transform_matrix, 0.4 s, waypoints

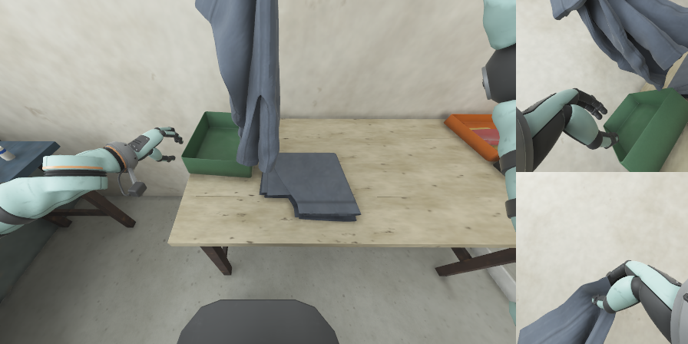R 566 7 1400, 58 45 -68, 78 -6 62, 3, tips 12 32 103, 17 46 104, 4 48 104. L 515 227 1000, 53 -23 -82, -75 34 -57, 35, tips 12 -15 104, 18 -63 105, 3 -63 106. Base. Head 0 40. Camera 169 3 1320, 64 0 -77, 0 -100 0
right matrix: -0.240 0.782 0.575 0.566 0.891 -0.059 0.451 0.007 0.386 0.621 -0.682 1.400; gripper: 0.003; thumb: 0.012 0.032 0.103; index: 0.017 0.046 0.104; middle: 0.004 0.048 0.104
left matrix: -0.409 -0.746 0.525 0.515 -0.913 0.335 -0.233 0.227 -0.002 -0.575 -0.818 1.000; gripper: 0.035; thumb: 0.012 -0.015 0.104; index: 0.018 -0.063 0.105; middle: 0.003 -0.063 0.106
base: 0.000 0.000 0.000
head: 0.000 0.699

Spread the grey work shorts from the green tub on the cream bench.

right matrix: -0.240 0.781 0.576 0.565 0.891 -0.059 0.451 0.006 0.386 0.621 -0.682 1.401; gripper: 0.000; thumb: 0.014 0.045 0.098; index: 0.017 0.038 0.102; middle: 0.004 0.045 0.103
left matrix: -0.408 -0.746 0.526 0.514 -0.913 0.336 -0.232 0.227 -0.003 -0.575 -0.818 1.001; thumb: 0.013 -0.015 0.104
base: -0.044 -0.094 0.002
